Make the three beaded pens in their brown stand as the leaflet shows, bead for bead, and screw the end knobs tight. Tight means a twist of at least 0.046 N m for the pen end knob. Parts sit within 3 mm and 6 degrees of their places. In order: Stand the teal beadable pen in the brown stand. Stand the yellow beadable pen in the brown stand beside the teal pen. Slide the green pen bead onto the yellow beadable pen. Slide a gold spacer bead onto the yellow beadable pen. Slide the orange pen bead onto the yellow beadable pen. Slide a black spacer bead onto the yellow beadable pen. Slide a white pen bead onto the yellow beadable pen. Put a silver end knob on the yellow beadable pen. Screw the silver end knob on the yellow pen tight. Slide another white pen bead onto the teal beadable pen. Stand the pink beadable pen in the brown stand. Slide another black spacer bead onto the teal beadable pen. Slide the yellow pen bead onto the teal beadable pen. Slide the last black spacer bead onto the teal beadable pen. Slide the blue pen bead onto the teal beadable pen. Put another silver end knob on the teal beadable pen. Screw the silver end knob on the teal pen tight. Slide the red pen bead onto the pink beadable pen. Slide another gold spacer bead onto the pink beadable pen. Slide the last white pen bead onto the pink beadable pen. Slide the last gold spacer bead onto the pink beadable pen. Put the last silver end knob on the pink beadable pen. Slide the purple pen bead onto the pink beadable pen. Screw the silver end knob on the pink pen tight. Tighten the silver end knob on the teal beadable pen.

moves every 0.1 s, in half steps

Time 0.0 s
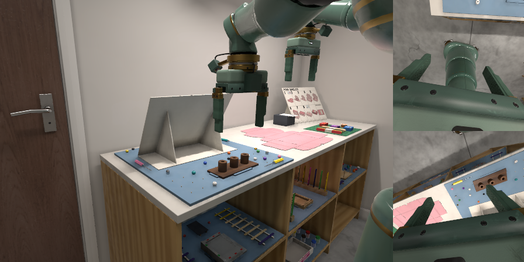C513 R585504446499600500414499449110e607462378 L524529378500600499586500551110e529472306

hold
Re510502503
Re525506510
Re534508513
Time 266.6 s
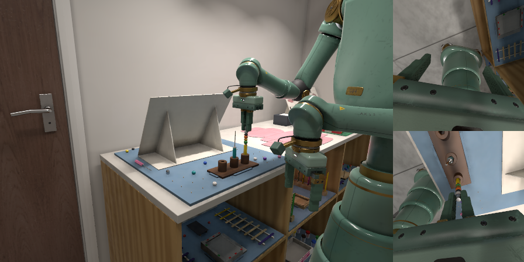C513 R546550462502600502443499582012e607513494 L567577384501600500489501599110e635519358

hold
R502500499501504502500
R502500499501504502500
R502500499500504500500
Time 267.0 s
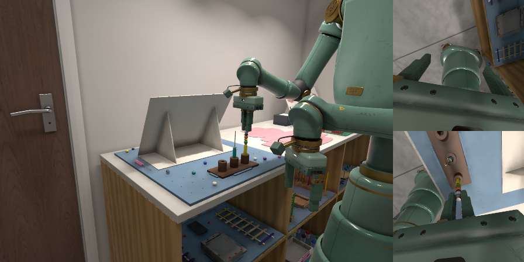C513 R547550462501600502445499583012e607513493 L567577384501600500489501599110e635519358

hold
R500498500500504500500
hold
R500498500500502500500
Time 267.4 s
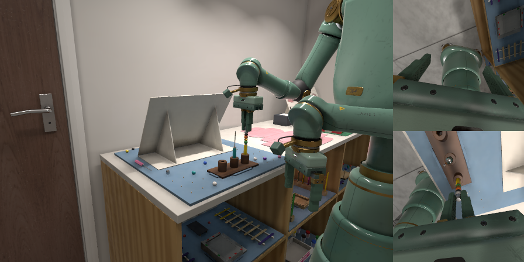C513 R547550462502600502447499585012e607513493 L567577384501600500489501599110e635519358

R500498500500502500500
hold
hold
R500498500500502500500
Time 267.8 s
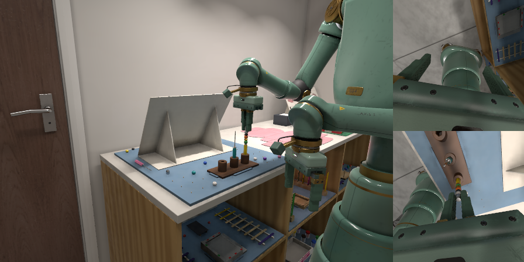C513 R547550462502600502448499585012e607513493 L567577384501600500489501599110e635519358

hold
hold
hold
R502498499500502500500
hold
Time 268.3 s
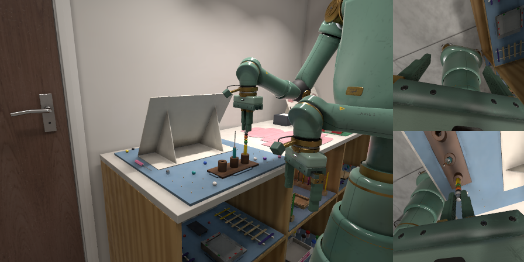C513 R547550462502600502449499586012e607513493 L567577384501600500489501599110e635519358

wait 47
R502498499500502500500
hold
hold
R500498500500502500500
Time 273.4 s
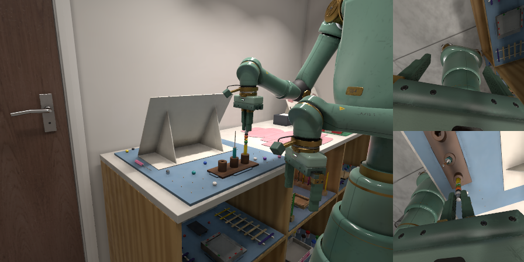C513 R547550462502600502450499586012e607513493 L567577384501600500489501599110e635519358

R500498500500504500500
hold
hold
R502500499500502500500
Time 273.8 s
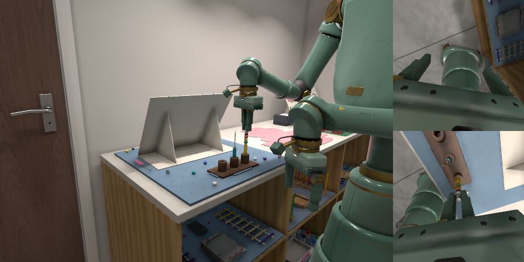C513 R547550462502600502451499587012e607513493 L567577384501600500489501599110e635519358

hold
R500498500500502500500
R500498500
hold
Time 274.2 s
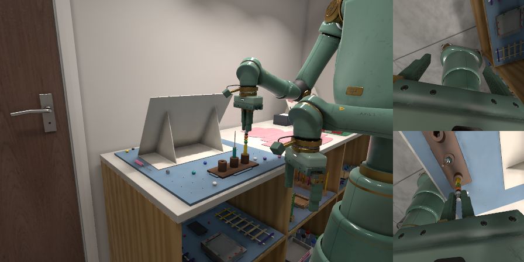C513 R547550462502600503452499588012e607513492 L567577384501600500489501599110e635519358

hold
R502498499500502500500
hold
R500498500500502500500
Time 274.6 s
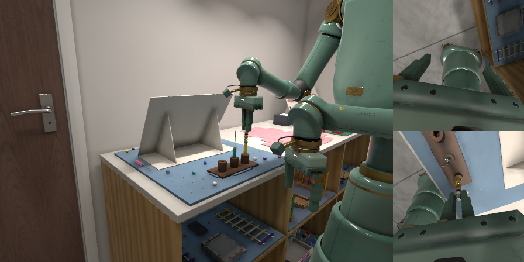C513 R547550462502600503453499588012e607513492 L567577384501600500489501599110e635519358

hold
hold
R502498499500502500500
R502498499500504500500
hold
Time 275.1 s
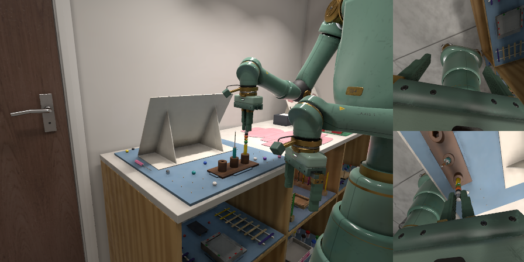C513 R547550462502600503454499589012e607513492 L567577384501600500489501599110e635519358

hold
R501498502
R501498502500502500500
hold
R502498499500502500500
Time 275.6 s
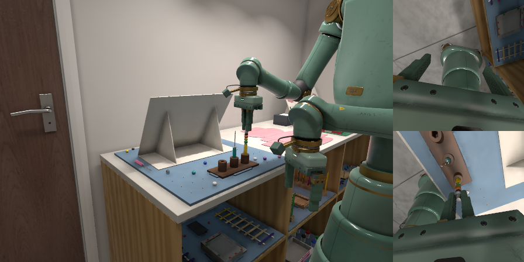C513 R547550462502600502455499589012e608513492 L567577384501600500489501599110e635519358

hold
hold
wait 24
R500498500500500500514
hold
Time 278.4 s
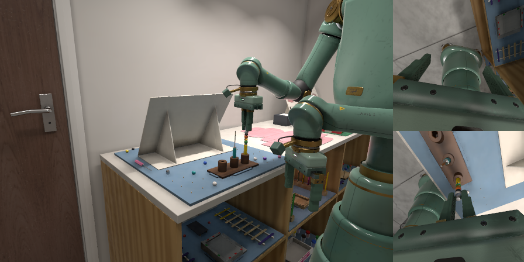C513 R547550462502600502455499589027e608513492 L567577384501600500489501599110e635519358

hold
hold
hold
hold
